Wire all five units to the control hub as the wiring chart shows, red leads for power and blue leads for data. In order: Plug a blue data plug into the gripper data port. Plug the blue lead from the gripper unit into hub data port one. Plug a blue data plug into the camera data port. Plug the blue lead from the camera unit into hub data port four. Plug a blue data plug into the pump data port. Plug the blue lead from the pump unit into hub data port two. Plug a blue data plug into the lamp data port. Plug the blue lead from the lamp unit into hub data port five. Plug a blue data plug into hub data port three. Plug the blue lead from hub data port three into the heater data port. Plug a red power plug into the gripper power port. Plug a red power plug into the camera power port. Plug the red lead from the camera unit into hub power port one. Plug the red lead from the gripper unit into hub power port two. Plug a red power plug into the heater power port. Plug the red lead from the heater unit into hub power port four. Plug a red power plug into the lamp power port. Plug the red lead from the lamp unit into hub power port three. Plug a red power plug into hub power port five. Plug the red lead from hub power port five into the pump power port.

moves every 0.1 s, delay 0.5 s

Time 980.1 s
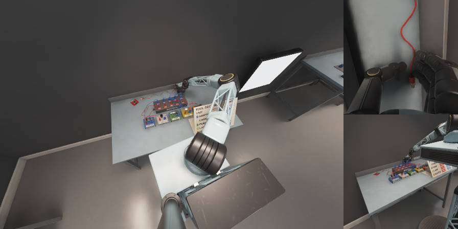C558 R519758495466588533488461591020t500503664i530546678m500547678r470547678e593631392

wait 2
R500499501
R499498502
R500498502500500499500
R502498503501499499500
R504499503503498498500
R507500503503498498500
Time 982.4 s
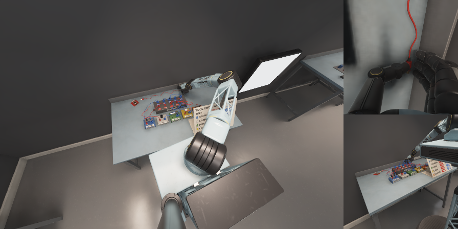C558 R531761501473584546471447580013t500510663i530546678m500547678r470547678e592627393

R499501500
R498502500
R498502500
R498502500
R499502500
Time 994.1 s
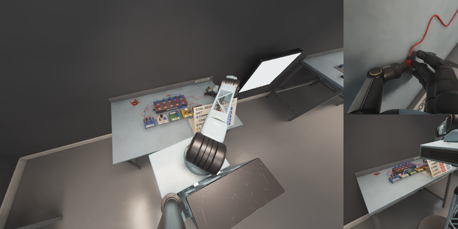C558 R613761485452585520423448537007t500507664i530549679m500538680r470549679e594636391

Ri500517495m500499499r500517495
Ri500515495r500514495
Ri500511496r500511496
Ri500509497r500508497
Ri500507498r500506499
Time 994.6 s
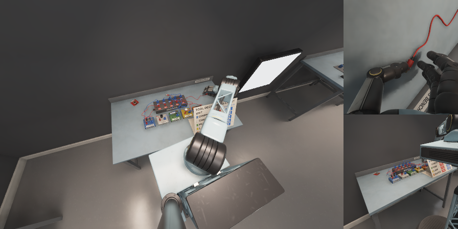C558 R613761485452585520423448537025t500507664i530577676m500556679r470577676e594636391

Ri500506498r500505499
R500498499i500506498r500505499
R501496499i500506498r500506498
R502493499i500505498r500506498
R501491499i500505498r500506498
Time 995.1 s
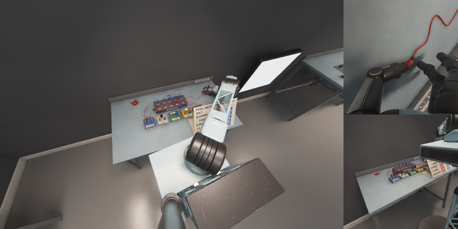C558 R613761485452585520423448537024t500507664i530598670m500555678r470597670e594636391

R501485499i500505498r500505498
R501480499i500505498r500506497
R500476499i500505497r500506497
R500476500i500505497r500506497
R500484500i500505497r500506497
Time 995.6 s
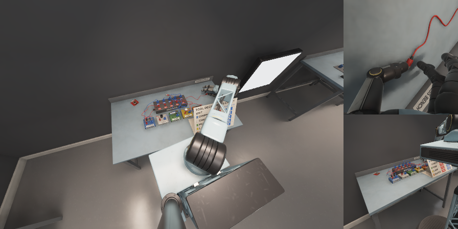C558 R613759485452585520423448537024t500507664i530607667m500555678r470605668e594634391

Ri500504498r500506496
Ri500504498r500507495
Ri500504497r500506495
Ri500505496
Ri500506495r500502498
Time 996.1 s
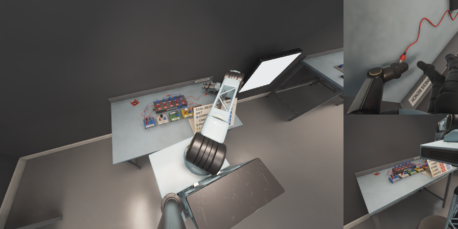C558 R614750485452585521423448537024t500507664i530614664m500555678r470615663e594623392

R499500501500501500500t500479509i500503498m500499499r500499500
R498497506500505500500t500467512m500495500r500499501
R496494511500510500500m500492500
R494493513499513500500m500490500
R494493512499513500500m500489500
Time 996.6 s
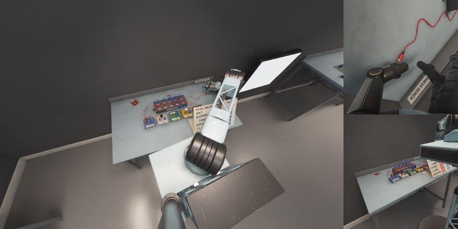C558 R614747484452585520423448537024t500507664i530622659m500555678r470625656e594622392

R494493512499513500500m500488500
R496492512500513500500m500488500
R495492511500513500500m500488500
R495492511499514500500m500488500
R495492510499514500500t500501500m500499500
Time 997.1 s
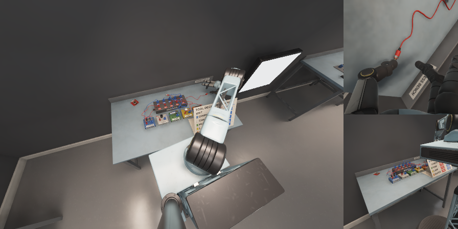C558 R613746488454585525427448545046t500480675i530625657m500549678r470625656e593618392

R495492510499514501500t500507498i500497502m500490497r500498501
R496491510500515501500t500499500i500500499m500498500r500500499e488487502
R496492509500515501500i500501499m500496500r500501499
R495492509500515501500t500499500i500502499m500498500r500501499
R497490509500515501500t500508498i500497503m500487496r500497503
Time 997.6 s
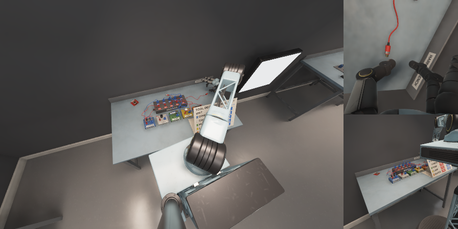C558 R610742495462586535443449564033t500475676i530625657m500530678r470625657e588611394

R498493508499516501500t500499500i500500501m500498500r500500501
R497493508499516501500
R496493508500517501500
R497493506501517501500t500497501m500503501
R497494506501517502500r500501499
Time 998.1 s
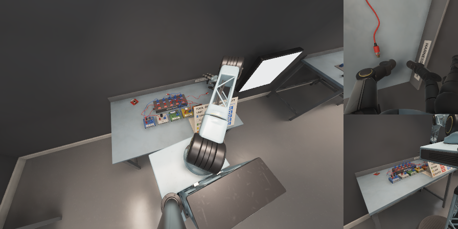C558 R608735501471585543464448578027t500475675i530625656m500525678r470625656e583601395

R498494506501518502500
R499494506501518502500
R499495505501518502500
R500495504501518502500e482492504
R500495504501519501500
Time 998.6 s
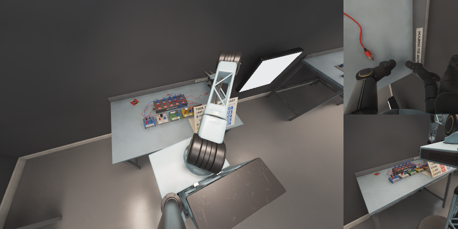C558 R607731505483585550491448585024t500475675i530624658m500523678r470624658e577594396

R499496504502519501500
R500497504503519502500
R501498504503519502500
R501498503503519502500
R501499503503519502500
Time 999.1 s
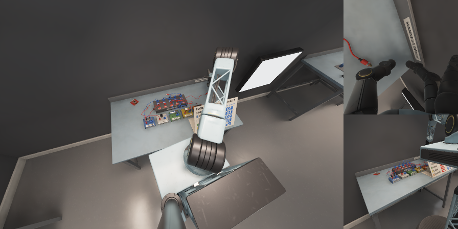C558 R607729508497583555522447582026t500474676i530624658m500523678r470623658e570590397

R502500503504519502500
R501501503504518501500e520501495
R503500502504517501500e528502493
R503500502505517501500
R501501502506518502500
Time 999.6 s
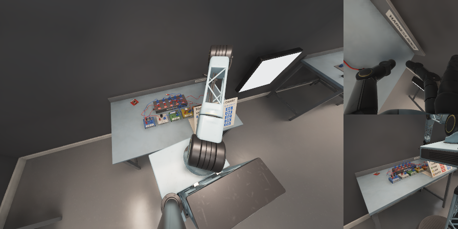C558 R607728510513581557551445566026t500474676i530624658m500523678r470623658e564588398

R500503502506518502500
R502503502506518502500
R502504502506518501500
R501505501507518501500
R500507500507517501500
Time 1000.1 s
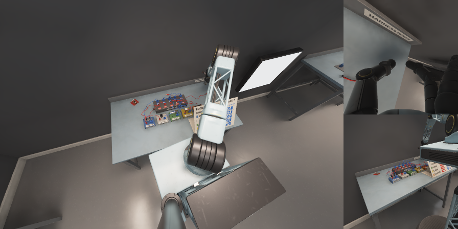C558 R609727511528578556570443544026t500474676i530624658m500523678r470623658e570588397

R500506500507517500500
R500506499507517500500
R499508498508516500500
R499507498508516500500
R498508498508516500500
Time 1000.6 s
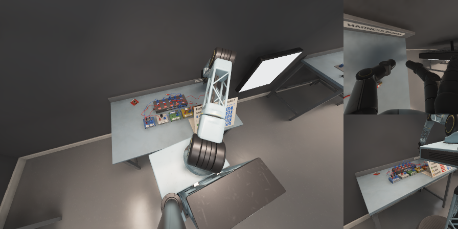C558 R611729512545573552582443508026t500474676i530624658m500523678r470623658e568594399

R498508497508515500500
R498509496508515500500
R497509496508514500500
R497509495507514499500
R497509495507514499500
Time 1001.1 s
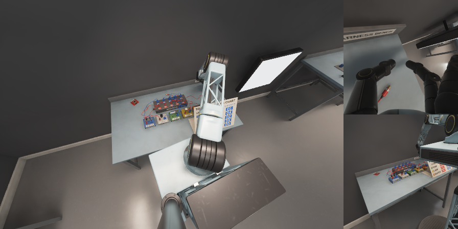C558 R611732511558567546581445478026t500474676i530624658m500523678r470623658e563602402

R496509494508513499500
R495510493508512499500
R495509492508512499500
R495510492507512499500
R494509492507512499500
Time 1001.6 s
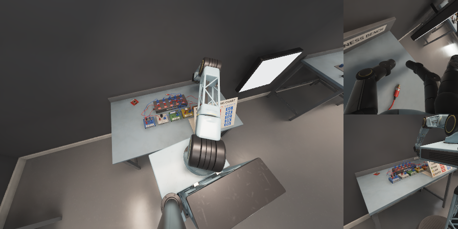C558 R610737509570561537570452447026t500474676i530624658m500523678r470623658e558611404

R494511491507512499500
R494509491508512498500
R493510489508511498500
R493509490507510498500
R493510489507511498500
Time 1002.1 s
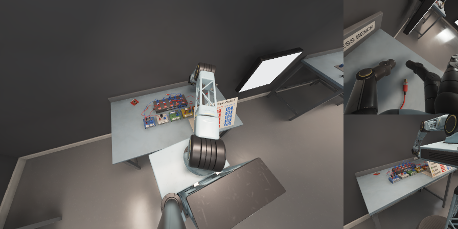C558 R608742505578555528554461426026t500474676i530624658m500523678r470623658e553621406

R493510488507511498500
R494507491505507499500
R497502496502503499500
hold
hold
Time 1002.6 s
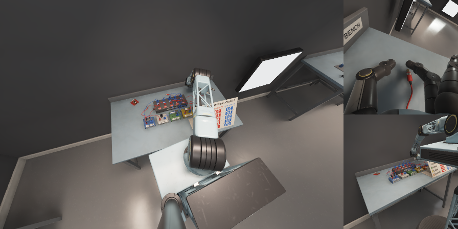C558 R605748500585550518536471411026t500474676i530624658m500523678r470623658e548630406

Rt500503500i500503497m500505500r500504496
Rt500522494m500513501
Rt500525490i500503497m500514502
Rt500525489i500503497m500514501
Rt500522489m500513500
